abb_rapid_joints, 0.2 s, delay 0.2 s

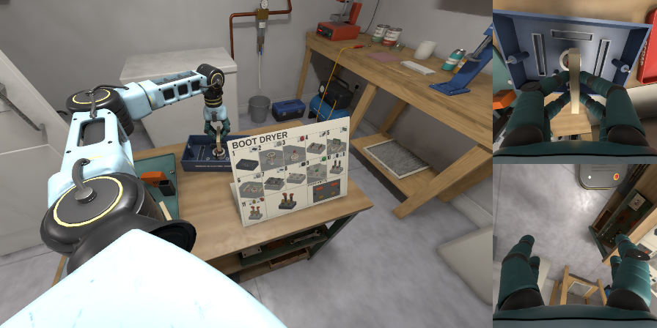R joints -11 131 25 120 -50 79 129, 382 -259 313, 0 0 -100, 0 100 0, 112, tips 19 -66 131, 19 66 131, -19 66 131, -19 -66 131. L joints 87 79 -91 81 -90 87 -42, 456 516 150, 0 0 -100, 71 -70 0, 8, tips 18 11 130, 19 -12 131, -19 -12 130, -19 12 130. Torso joints 706. Base. Head 42 48. Camera 111 54 604, 49 45 -75, 67 -74 0
T_ROB_R: MoveAbsJ [-10.9,131.3,25.3,119.6,-49.7,78.6,129.0], vmax, fine, tool0;
T_ROB_R: g_MoveTo 111.7;
T_ROB_R: Set_thumb [18.6,-65.8,131.2];
T_ROB_R: Set_index [18.6,65.7,131.2];
T_ROB_R: Set_middle [-18.6,65.7,131.2];
T_ROB_R: Set_ring [-18.6,-65.7,131.2];
T_ROB_L: MoveAbsJ [87.5,78.9,-90.9,81.3,-90.0,86.8,-42.0], vmax, fine, tool0;
T_ROB_L: g_MoveTo 7.5;
T_ROB_L: Set_thumb [18.4,11.3,130.0];
T_ROB_L: Set_index [18.6,-12.4,130.6];
T_ROB_L: Set_middle [-18.6,-11.5,130.5];
T_ROB_L: Set_ring [-18.6,12.3,130.0];
Set_torso [705.6];
Set_base [0.0,0.0,0.0];
Set_head [42.1,48.1];

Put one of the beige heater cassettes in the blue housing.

T_ROB_R: MoveAbsJ [-10.8,131.3,25.3,119.7,-49.6,78.7,129.1], vmax, fine, tool0;
T_ROB_L: MoveAbsJ [84.4,66.2,-91.6,72.7,-90.3,82.4,-41.5], vmax, fine, tool0;
T_ROB_L: g_MoveTo 0.0;
T_ROB_L: Set_thumb [18.4,-6.8,121.0];
T_ROB_L: Set_index [18.6,17.3,113.4];
T_ROB_L: Set_middle [-18.6,17.1,113.4];
T_ROB_L: Set_ring [-18.6,-16.1,113.9];
Set_base [0.0,0.1,0.0];
